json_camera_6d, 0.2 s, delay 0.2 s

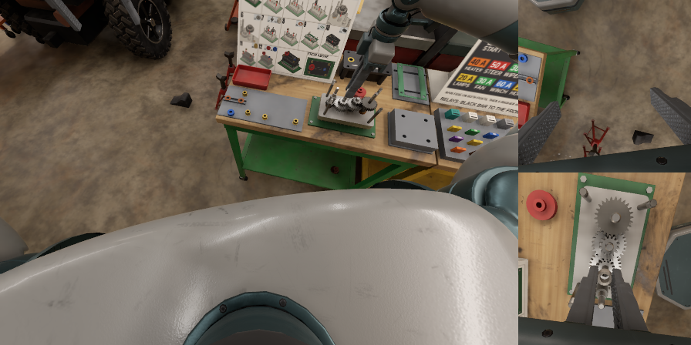R 300 -269 566, 0 36 93, -24 91 -35, 19. L -369 -366 413, 0 36 93, -98 16 -6, 128. Head -10 69. Camera 549, 0 -36 -93
{"right": {"position": [0.300, -0.269, 0.566], "rotation": [0.971, 0.222, -0.085, -0.238, 0.907, -0.348], "gripper": 0.019}, "left": {"position": [-0.369, -0.366, 0.413], "rotation": [0.175, 0.919, -0.354, -0.985, 0.163, -0.064], "gripper": 0.128}, "head": [-0.176, 1.201]}

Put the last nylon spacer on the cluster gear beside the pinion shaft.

{"right": {"position": [0.299, -0.267, 0.572], "rotation": [0.972, 0.221, -0.085, -0.236, 0.907, -0.347], "gripper": 0.000}, "left": {"position": [-0.369, -0.366, 0.413], "rotation": [0.175, 0.919, -0.353, -0.984, 0.163, -0.064], "gripper": 0.128}, "head": [-0.176, 1.201]}
